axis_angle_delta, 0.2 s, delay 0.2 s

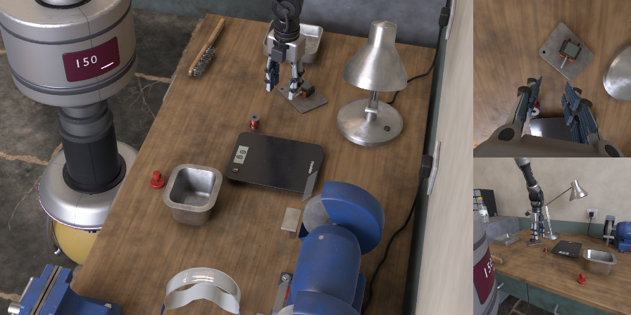R 402 416 86, 0 0 -100, 88 48 0, 50. Camera 1674 -479 1389, -60 36 -71, 51 86 0

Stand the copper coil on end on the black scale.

position: 1.8 -7.5 -0.2; rotation: -0.01 0.01 1.00 15.5
